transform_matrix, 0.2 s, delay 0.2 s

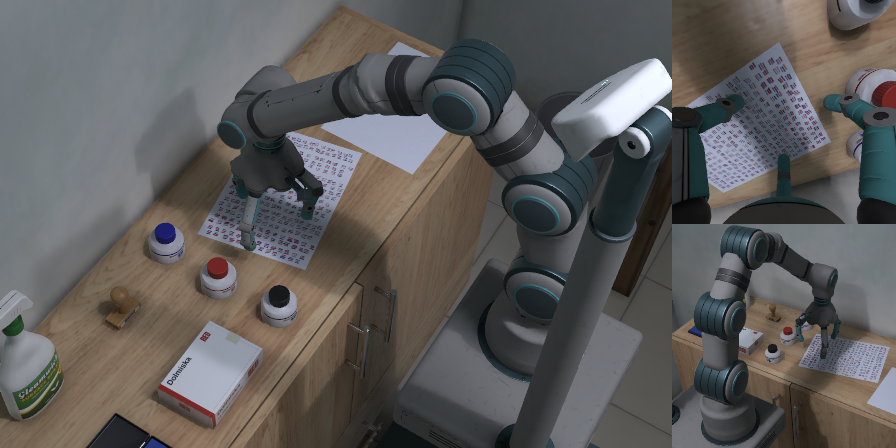R 536 -4 851, -2 7 -100, 76 65 3, 122, tips 0 -71 179, 61 35 179, -62 35 179. Camera -168 1001 2431, 30 -53 -79, -85 -53 4
matrix: -0.651 0.759 -0.021 0.536 0.756 0.650 0.072 -0.004 0.068 0.031 -0.997 0.851; gripper: 0.122; thumb: 0.000 -0.071 0.179; index: 0.061 0.035 0.179; middle: -0.062 0.035 0.179

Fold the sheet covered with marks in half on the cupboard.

matrix: -0.652 0.758 -0.013 0.537 0.756 0.652 0.068 -0.003 0.060 0.035 -0.998 0.838; thumb: 0.000 -0.070 0.179; index: 0.061 0.036 0.178; middle: -0.062 0.036 0.178
